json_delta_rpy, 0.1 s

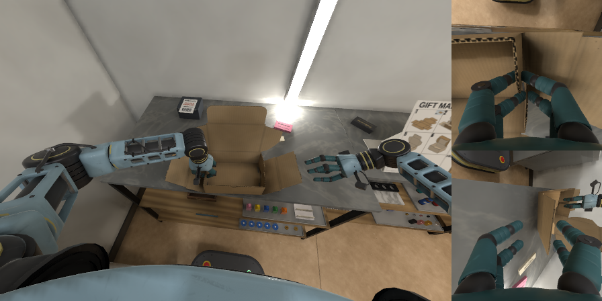R 455 -287 94, -4 77 -63, -3 63 78, 51, tips 19 -13 131, 19 54 131, -19 54 131, -19 -13 131. L 438 133 48, 14 0 -99, -4 100 0, 0, tips 20 -3 124, 19 -16 129, -19 -7 127, -19 7 127. Base. Head 7 53. Camera 127 8 617, 60 7 -80, 12 -99 0

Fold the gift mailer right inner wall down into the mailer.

{"right": {"position": {"x": -0.1, "y": 1.4, "z": -4.7}, "rotation": {"roll": 0.9, "pitch": 0.2, "yaw": -0.2}}}
